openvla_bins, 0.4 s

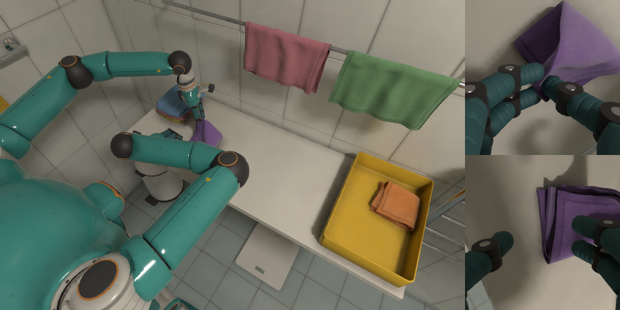R -210 -27 925, 33 -1 94, 48 -86 -18, 49, tips 0 -34 146, 12 32 147, -12 33 147. L -122 -139 979, 15 58 80, 14 79 -60, 0, tips 0 8 144, 12 -7 145, -12 -7 146. Base. Camera 1667, -2 -61 -79

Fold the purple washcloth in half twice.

128 128 128 128 128 128 101 128 128 128 128 128 128 128 128 128 124 128 113 118 102 94 0 128 128 128 128 128 128 128 128 128 128 128 128
